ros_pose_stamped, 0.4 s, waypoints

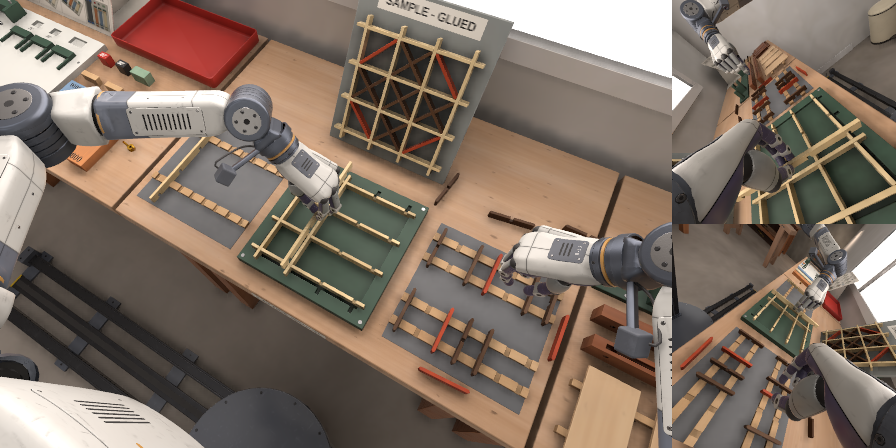R 554 -309 138, -1 0 -100, -1 100 0, 7, tips 15 31 124, 16 62 125, 6 44 74, -10 40 66, -21 39 59. L 535 49 78, 0 -5 -100, -1 100 -5, 1, tips 15 -38 124, 23 -54 126, 6 -54 125, -10 -40 61, -20 -39 55. Camera 262 -196 740, 36 27 -89, 52 -85 -5
right_pose: {position: {x: 0.5539, y: -0.3085, z: 0.1377}, orientation: {x: 0.003, y: -1.000, z: 0.000, w: 0.003}}
right_gripper: {position: 0.0066}
right_thumb: {thumb_x: 0.0150, thumb_y: 0.0313, thumb_z: 0.1244}
right_index: {index_x: 0.0155, index_y: 0.0620, index_z: 0.1253}
right_middle: {middle_x: 0.0062, middle_y: 0.0439, middle_z: 0.0743}
right_ring: {ring_x: -0.0100, ring_y: 0.0401, ring_z: 0.0663}
right_little: {little_x: -0.0210, little_y: 0.0391, little_z: 0.0593}
left_pose: {position: {x: 0.5351, y: 0.0494, z: 0.0781}, orientation: {x: 0.007, y: -1.000, z: 0.026, w: 0.001}}
left_gripper: {position: 0.0006}
left_thumb: {thumb_x: 0.0147, thumb_y: -0.0380, thumb_z: 0.1238}
left_index: {index_x: 0.0233, index_y: -0.0535, index_z: 0.1255}
left_middle: {middle_x: 0.0061, middle_y: -0.0538, middle_z: 0.1249}
left_ring: {ring_x: -0.0097, ring_y: -0.0401, ring_z: 0.0608}
left_little: {little_x: -0.0205, little_y: -0.0387, little_z: 0.0547}

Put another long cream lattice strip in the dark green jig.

right_pose: {position: {x: 0.5540, y: -0.3083, z: 0.1378}, orientation: {x: 0.003, y: -1.000, z: -0.001, w: 0.003}}
right_gripper: {position: 0.0069}
right_thumb: {thumb_x: 0.0149, thumb_y: 0.0318, thumb_z: 0.1249}
right_index: {index_x: 0.0150, index_y: 0.0621, index_z: 0.1251}
right_middle: {middle_x: 0.0061, middle_y: 0.0438, middle_z: 0.0742}
right_ring: {ring_x: -0.0101, ring_y: 0.0404, ring_z: 0.0662}
right_little: {little_x: -0.0214, little_y: 0.0389, little_z: 0.0597}
left_pose: {position: {x: 0.5355, y: -0.0141, z: 0.0634}, orientation: {x: 0.006, y: -1.000, z: 0.022, w: 0.000}}
left_gripper: {position: 0.0000}
left_thumb: {thumb_x: 0.0175, thumb_y: -0.0576, thumb_z: 0.1158}
left_index: {index_x: 0.0213, index_y: -0.0428, index_z: 0.1208}
left_middle: {middle_x: 0.0054, middle_y: -0.0440, middle_z: 0.1199}
left_ring: {ring_x: -0.0099, ring_y: -0.0404, ring_z: 0.0613}
left_little: {little_x: -0.0203, little_y: -0.0394, little_z: 0.0553}
